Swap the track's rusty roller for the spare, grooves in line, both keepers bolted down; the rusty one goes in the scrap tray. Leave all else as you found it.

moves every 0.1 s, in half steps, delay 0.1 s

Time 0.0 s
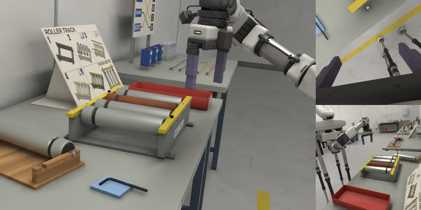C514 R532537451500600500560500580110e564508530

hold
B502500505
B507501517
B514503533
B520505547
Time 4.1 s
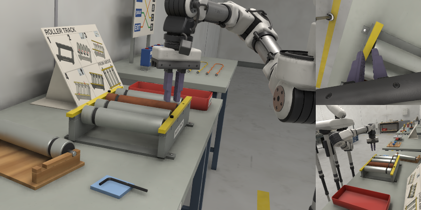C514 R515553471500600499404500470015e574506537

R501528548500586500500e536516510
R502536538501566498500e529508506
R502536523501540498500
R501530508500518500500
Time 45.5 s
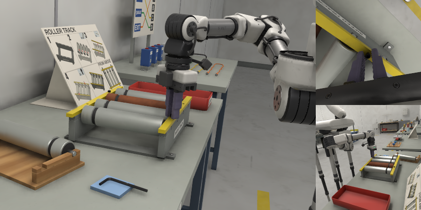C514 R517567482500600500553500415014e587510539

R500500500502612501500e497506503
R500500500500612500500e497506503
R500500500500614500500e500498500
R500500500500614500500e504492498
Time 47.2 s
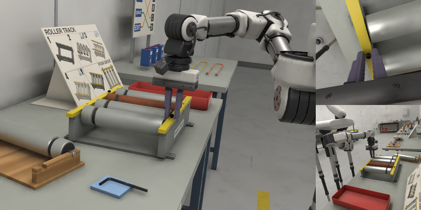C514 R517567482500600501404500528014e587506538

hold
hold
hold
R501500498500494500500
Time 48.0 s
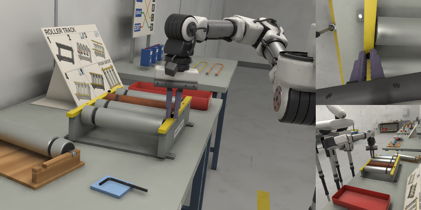C514 R517567482500600500401500488009e586512540

R501500498500384500500e476560513
R501500498498384499500e482542509
R500500497498386499500e489522504
R500500497500386500500e494508500
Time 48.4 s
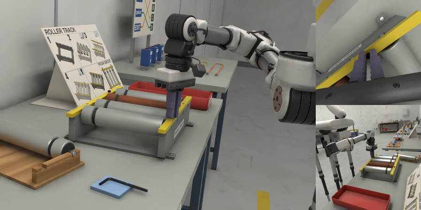C514 R517567482500600500443500418009e582522543

R500500497500386500500e497504500
R500500497500384500500e501494498
R500500497500384500500e497504500
R500500497500386500500e500500500
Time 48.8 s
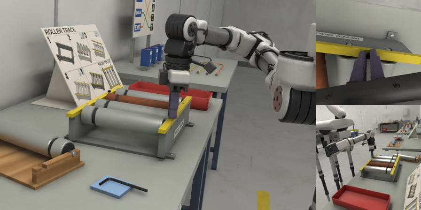C514 R517567482500600501522501403009e582523543

R500500497498386499500e498500499
R500500497498386499500e501494498
R500500497498384499500e493508499
R500500497500384500500e496504499
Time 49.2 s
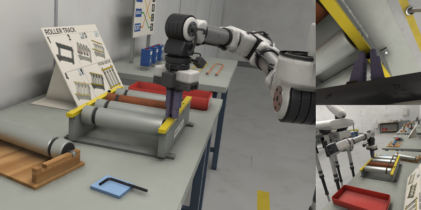C514 R517567482500600501587500451009e582523543

R501500496500386500500e500494497
R501500496498386499500e498498499
R501500496498384499500e497504500
R501500496498384499500e497504500
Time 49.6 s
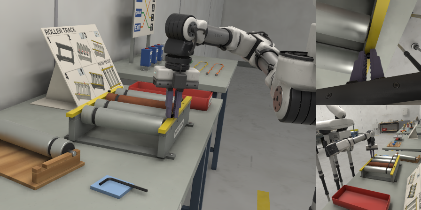C514 R517567482500600501595500532009e582523543

R501500496500386500500e501494498
R501500496501386498500e496504502
R501500496500384497500e497498500
R503498497500384497500e496508502
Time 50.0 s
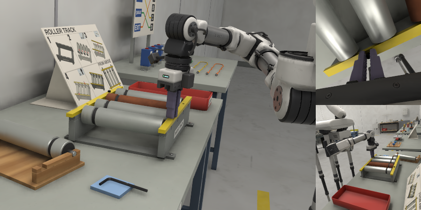C514 R517567482499600501540499592009e582523543

R503498497498386499500
R503498497498390499500
R503498497498428499500
R503498497500470500500
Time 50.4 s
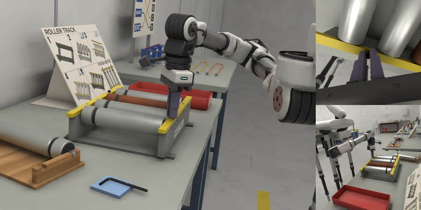C514 R517567482500600500462499593009e579529544

hold
hold
R500500500500500500500
hold
hold
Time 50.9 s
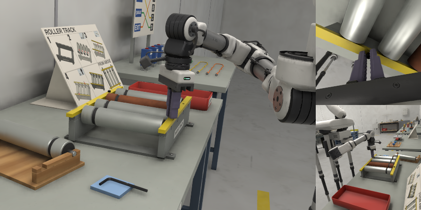C514 R517567482499600501457499590009e578531544

hold
R500500500500500500514
R500500500500500500505
hold
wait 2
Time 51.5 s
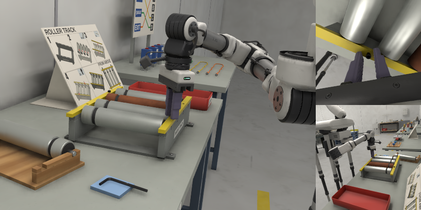C514 R517567482499600501457499590023e578531544

hold
R500500500500502500500
R501500498498534499500e519448493
R501500498498578499500
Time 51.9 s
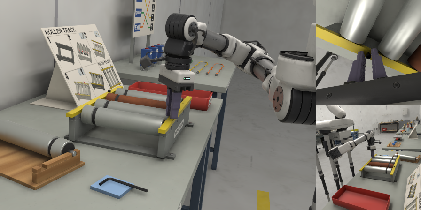C514 R517567482499600500460500591014e578531544

R501498498500606500500e527428486
R500500500500612500500
R500500500500612500500e516460490
R500500500499614502500
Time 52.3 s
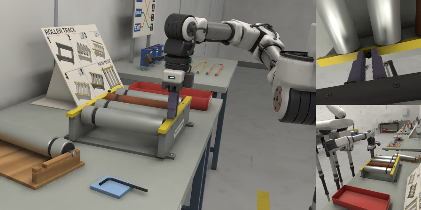C514 R517567482500600501534499594014e584516541

R500500500499614502500e515466489
R500500500500614500500e505486497
R500500500500612500500e500494497
R500500500500612500500e503502503
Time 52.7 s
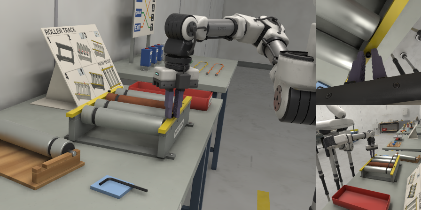C514 R517567482500600500593500538014e586510540

R500500500500614503500e503500500
R500500500500614503500e502504501
R500500500500614500500e499504502
R500500500500614500500e501496498
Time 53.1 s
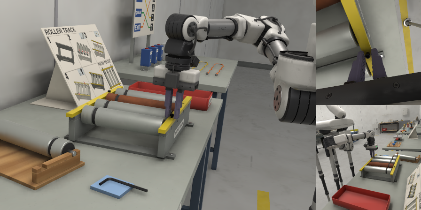C514 R517567482500600500590501457014e586510540

R500500500500612500500e500500500
R500500500500612500500e500498500
R499500502499614502500e500500500
R500500500500614500500e499504502
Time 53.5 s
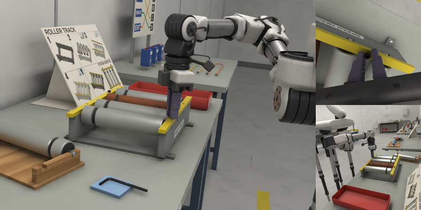C514 R517567482500600500528500404014e586510539

R500500500500614500500e501496498
R500500500500614500500e500502500
R500500500502614501500e500498500
R500500500502612501500e500498500
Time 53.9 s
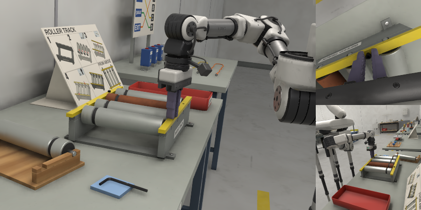C514 R517567482500600500447500415014e586510539

R500500500500612500500e499502502
R500500500499614502500e501498498
R500500500499614502500e498502499
R500500500500612500500e504488495
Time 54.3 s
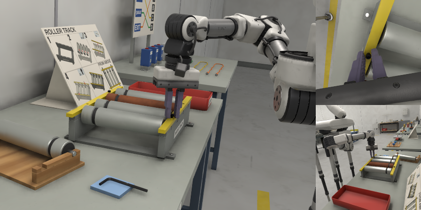C514 R517567482500600500402500482014e587510539

R500502500500580500500
R500500500500536500500
hold
hold
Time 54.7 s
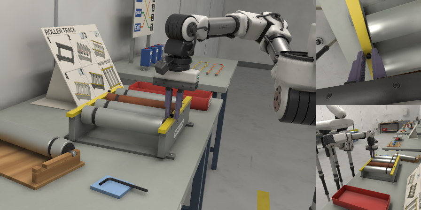C514 R517567482500600500404500529014e587507538

R500500500500498500487
hold
hold
hold
hold
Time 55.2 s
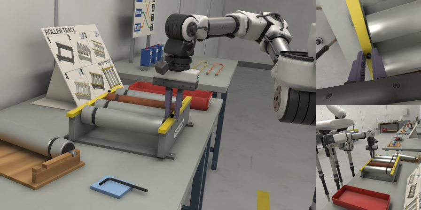C514 R517567482500600500404500528011e587507538

hold
hold
R500500500500468500500
R501500498500422500500
R501500498501394498500e478558520
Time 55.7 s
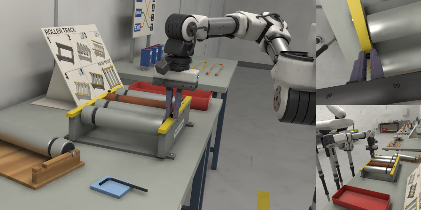C514 R517567482500600500402499519009e587508539

R501500498501386498500
R501500498498386499500
R500500500498386499500
R500500500500386500500e490520502
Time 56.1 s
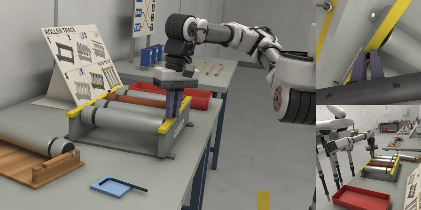C514 R517567482500600501418500443009e583520542

R498500499500386500500e501492498
R500500497500388500500e498498499
R500500497500388500500e496504499
R500500497500386500500e497504500
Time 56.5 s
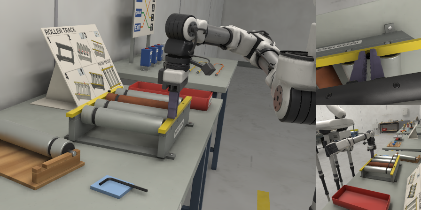C514 R517567482500600500487500401009e582523543

R500500497500386500500e501494498
R500500497500386500500e497504500
R500500497498386499500e498498499
R500500497500386497500e496498499
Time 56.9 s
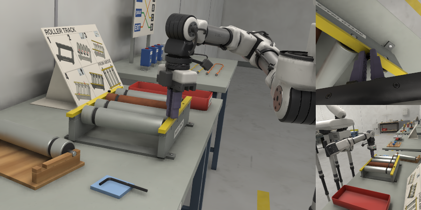C514 R517567482499600501565501424009e582523543

R500500497500386500500e501496498
R501500496500386500500e497506500
R501500496498386499500e497502500
R501500496498386499500e501494498
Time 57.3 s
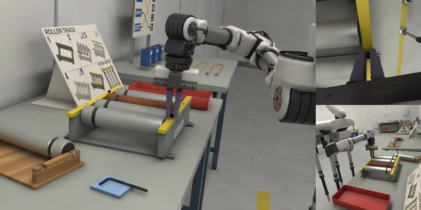C514 R517567482499600501600501498009e582523543

R501500496498388499500e500500500
R501500496498388499500e497504500
R501500496500386497500e497504503
R501500496500386500500e501494498
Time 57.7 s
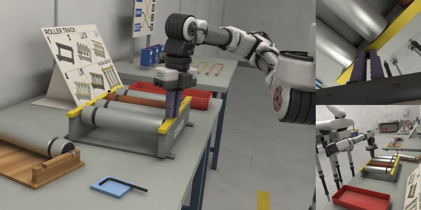C514 R517567482500600500569500572009e582523543

R501500496500386500500e496510502
R501500498500386497500e496506502
R501500498500388497500e494508500
R501498498500420500500
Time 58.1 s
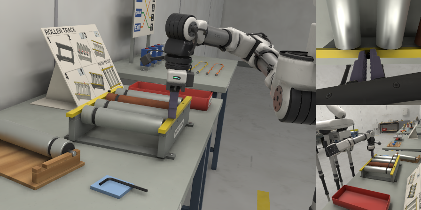C514 R517567482500600501492499600009e581524543

R501494498500464500500
hold
hold
hold
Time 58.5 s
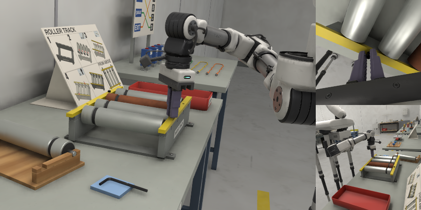C514 R517566482500600501457499590009e580525543

R500502500500500500518
R500504500
R500504500
R501500498500504500500
R500482503500516500500
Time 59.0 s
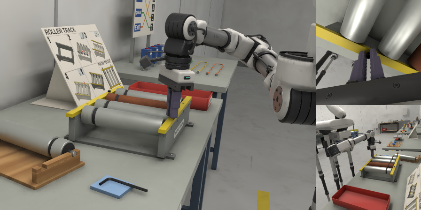C514 R517566482500600501457499590010e580525543

R502466510497534500500
R504472519497566500500e536460494
R507488529500592500500e547452490
R508498533500602500500e551452486
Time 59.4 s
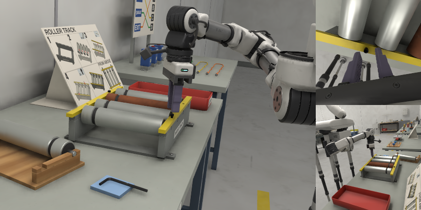C514 R517562484500600499482500598027e584520543

R507500532500604500500
R507500532500606500500
R507500532500606500500
R508500533500604500500e533488492
